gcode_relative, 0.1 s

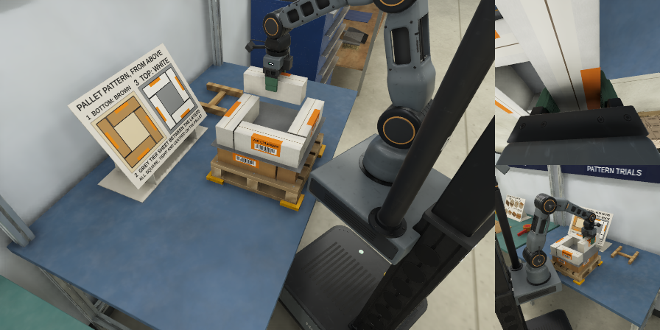R 467 90 260, 0 -1 -100, 48 -88 0, 57. Base. Camera -220 715 791, 57 -43 -70, -60 -80 0

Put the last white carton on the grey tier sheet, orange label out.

G91 G1 X-1.0 Y0.2 Z-11.9 A0.0 B0.0 C0.0 S47.5
